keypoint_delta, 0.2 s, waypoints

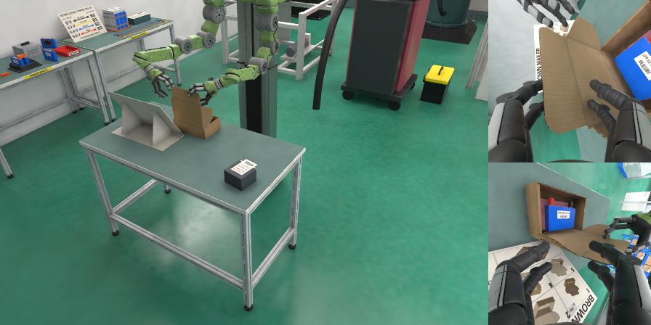R -484 945 2083, 61 68 -41, 62 -73 -28, 60, tips 19 -38 147, 18 38 147, -18 38 147, -18 -38 147. L -312 932 1954, -88 46 -5, 44 86 27, 61, tips 19 38 146, 18 -39 147, -18 -38 147, -18 38 147. Base. Camera 1182, -2 58 82, 100 3 0

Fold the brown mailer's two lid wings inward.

R500500500497504501502497498t500500500i500500500m500499499r500500500 L508515504485482489498481511t500500500i500502500m500500500r500500500 B500500500
